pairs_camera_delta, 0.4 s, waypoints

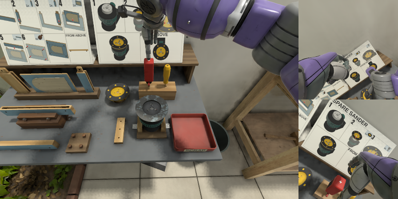R -3 -200 530, 0 64 77, 0 -77 64, 93, tips 15 -7 124, 21 100 125, 4 101 125, -12 102 122. L -64 -335 240, 0 64 77, 0 77 -64, 0, tips 33 -78 94, 29 -110 121, 5 -40 64, -10 -38 59. Base. Head 0 50. Camera 562, 0 -64 -77

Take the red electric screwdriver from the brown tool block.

R: position x=-1 y=+43 z=+56 rotation rx=+0.4 ry=-0.3 rz=-0.5 grip=-25 thumb thumb_x=+1 thumb_y=+20 thumb_z=+0 index index_x=+0 index_y=-15 index_z=+0 middle middle_x=+0 middle_y=-12 middle_z=+0 ring ring_x=+0 ring_y=-13 ring_z=+0 | L: position x=+0 y=+0 z=+0 thumb thumb_x=+0 thumb_y=+0 thumb_z=+0 index index_x=+0 index_y=+0 index_z=+0 middle middle_x=+0 middle_y=+0 middle_z=+0 ring ring_x=+0 ring_y=+0 ring_z=+0
